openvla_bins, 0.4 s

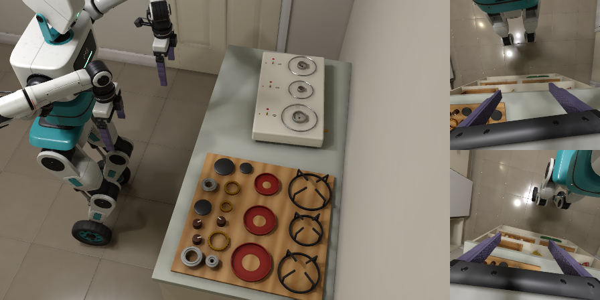R -363 -63 1510, 0 60 80, 13 -79 60, 128. L -214 -300 1690, 0 60 80, 13 -79 60, 128. Base. Camera 1452, 0 -60 -80

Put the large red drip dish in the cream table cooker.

127 129 128 128 128 128 255 128 129 127 128 128 128 255 128 128 93
